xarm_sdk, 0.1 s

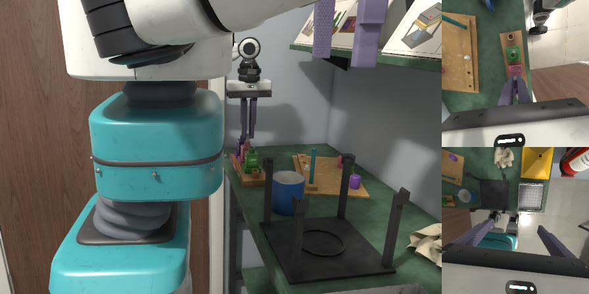R 277 -126 400, 0 0 -100, 0 -100 0, 128. L 249 470 119, 1 1 -100, -100 -9 -1, 11. Base. Camera 101 -575 427, 6 95 -32, 100 -6 1
right.set_servo_cartesian([277.3, -126.3, 400.4, 180.0, 0.0, 0.0])
right.set_gripper_position(850)
left.set_servo_cartesian([248.9, 470.4, 118.6, -179.5, 0.3, -84.8])
left.set_gripper_position(73)
base.move(0.0, 0.0, 0.0)

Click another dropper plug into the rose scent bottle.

right.set_servo_cartesian([277.4, -126.2, 400.4, 180.0, 0.0, 0.0])
left.set_servo_cartesian([248.8, 470.2, 113.8, -179.5, 0.3, -84.7])
left.set_gripper_position(0)
